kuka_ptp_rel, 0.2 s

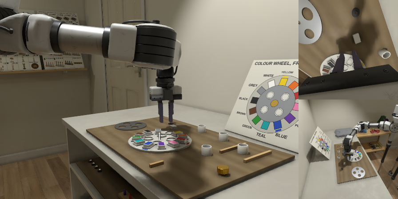R joints 39 82 -93 99 82 -88 -12, 747 100 61, 0 0 -100, 95 -30 0, 24. Torso joints 653. Base. Camera 285 -664 273, 45 88 -15, 89 -46 -3

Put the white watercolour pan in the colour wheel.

PTP_REL {A1 -4.45, A2 -0.22, A3 0.13, A4 -7.23, A5 -0.15, A6 1.07, A7 -8.28}
GRIP(30.0)
